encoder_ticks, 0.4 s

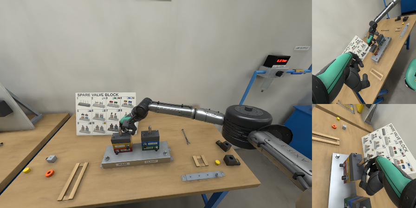R joints 84 16 -92 75 79 -47 6, 548 84 159, 0 -1 -100, 57 82 -1, 0, tips 18 36 105, 19 58 107, 7 44 72, -10 40 64, -21 39 58. L joints 6 70 54 132 108 -109 10, 271 329 446, 0 0 -100, -86 51 0, 12, tips 17 -28 106, 17 -67 108, 6 -44 74, -10 -40 66, -21 -39 59. Torso joints 320. Base. Camera 115 -10 600, 85 -10 -52, -11 -99 1
3005,2235,1001,2906,2948,1513,2117,0,18,36,105,19,58,107,7,44,72,-10,40,64,-21,39,58,2118,2840,2663,3546,3273,808,2156,12,17,-28,106,17,-67,108,6,-44,74,-10,-40,66,-21,-39,59,320,0,0,2048

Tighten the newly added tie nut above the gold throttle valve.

2993,2193,1001,2993,2587,1294,2791,0,20,54,95,22,40,96,7,44,68,-10,40,60,-20,40,55,2119,2839,2665,3546,3275,807,2157,12,17,-28,106,17,-66,108,6,-44,75,-10,-40,65,-21,-39,59,320,0,0,2048
